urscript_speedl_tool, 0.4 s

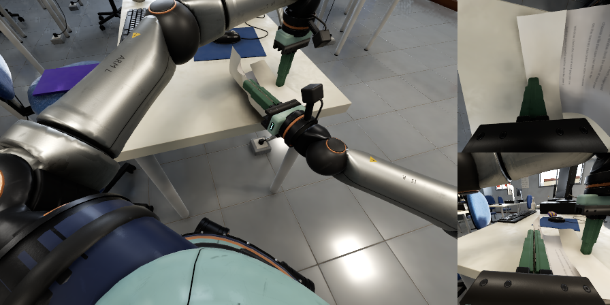R 49 266 367, -53 -1 85, 84 12 53, 2. L 151 329 471, -1 100 2, -86 0 -52, 0. Camera 1082, 0 83 56, 100 0 0

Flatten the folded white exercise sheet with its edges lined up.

speedl(in_tool([0.014, 0.073, 0.000, 0.00, -0.01, 1.03]), a=5) # right
rq_move(255) # right
speedl(in_tool([0.000, 0.000, 0.000, 0.00, 0.00, 0.00]), a=5) # left
rq_move(254) # left
